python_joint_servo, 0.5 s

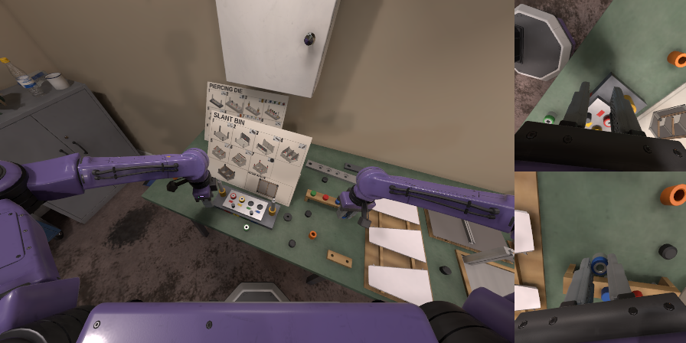R joints 129 71 28 123 -72 -74 69, 399 -324 65, 0 0 -100, 4 100 0, 23. L joints 105 49 60 115 -65 -82 4, 444 182 91, 0 0 -100, 99 13 0, 31. Torso joints 783. Base. Head 0 52. Camera 125 0 672, 62 0 -79, 0 -100 0
right.servo_j([2.256, 1.239, 0.485, 2.141, -1.260, -1.299, 1.202])
right.gripper.move(0.023)
left.servo_j([1.830, 0.852, 1.052, 2.002, -1.131, -1.436, 0.076])
left.gripper.move(0.031)
torso.move(0.783)
base.move(0.000, 0.000, 0.000)
head.move(0.001, 0.906)

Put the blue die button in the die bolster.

right.servo_j([2.206, 1.098, 0.559, 2.135, -1.208, -1.257, 1.226])
right.gripper.move(0.000)
left.servo_j([1.829, 0.853, 1.052, 2.001, -1.131, -1.436, 0.073])
